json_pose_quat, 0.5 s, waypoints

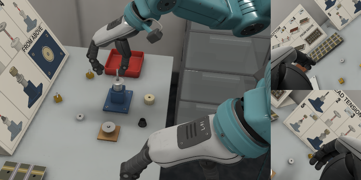R 519 -207 156, 0 0 -100, 100 -9 0, 36, tips 15 22 125, 24 72 126, 7 73 126. L 387 135 228, 0 0 -100, -100 0 0, 96, tips 15 12 123, 21 -106 124, 4 -106 125. Base. Camera 427 378 614, 4 -75 -66, -100 -7 1
{"right": {"position": [0.519, -0.207, 0.156], "rotation": [0.000, 0.739, 0.673, 0.001], "gripper": 0.036, "thumb": [0.015, 0.022, 0.125], "index": [0.024, 0.072, 0.126], "middle": [0.007, 0.073, 0.126]}, "left": {"position": [0.387, 0.135, 0.228], "rotation": [0.000, -0.707, 0.707, 0.000], "gripper": 0.096, "thumb": [0.015, 0.012, 0.123], "index": [0.021, -0.106, 0.124], "middle": [0.004, -0.106, 0.125]}, "base": [0.000, 0.000, 0.000]}

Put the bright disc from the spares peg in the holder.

{"right": {"position": [0.525, -0.141, 0.089], "rotation": [0.000, 0.739, 0.674, 0.001], "middle": [0.007, 0.072, 0.126]}}
